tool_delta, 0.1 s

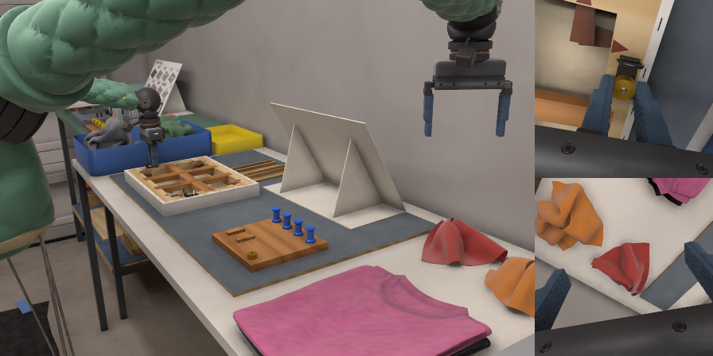R 340 208 901, 0 100 0, -98 0 19, 110. L -407 465 1705, 0 100 0, -49 0 87, 21. Base. Camera 530, -1 30 95, 100 4 0

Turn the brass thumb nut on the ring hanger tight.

R500500500 L500500501499499528515 B500500500
